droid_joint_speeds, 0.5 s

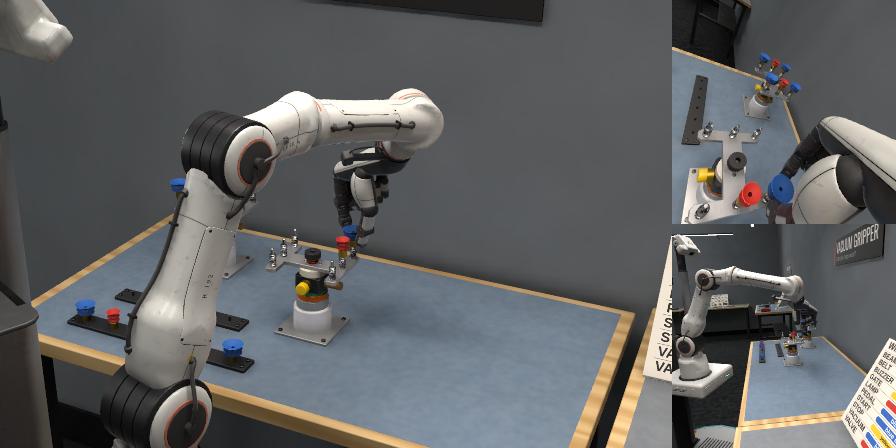R joints -9 18 84 16 80 -104, 617 226 192, 0 2 -100, 21 98 2, 12, tips 22 43 176, 22 89 178, 9 64 89, -15 62 79, -31 59 72. Torso joints 405. Camera -455 -955 917, 60 69 -41, 76 -65 1

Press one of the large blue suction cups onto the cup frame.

[0.00, 0.00, 0.02, 0.01, -0.02, -0.01, 1.00, 0.000, 0.000, 0.000, 0.000, 0.000, 0.000, 0.000, 0.000, 0.000, 0.000, 0.000, 0.000, 0.000, 0.000, 0.000, 0.000]
